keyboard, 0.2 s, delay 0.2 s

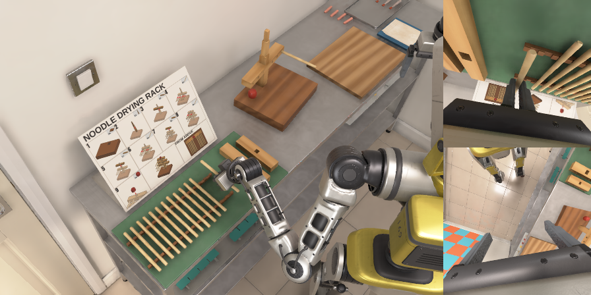R 546 809 829, 0 100 0, -99 0 17, 110. L -2 1184 748, -39 82 43, -69 5 -72, 9. Base. Camera 1253, 0 81 59, 100 0 0

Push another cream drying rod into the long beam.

L> d27 r14 w36 i3 q1 l2 x9
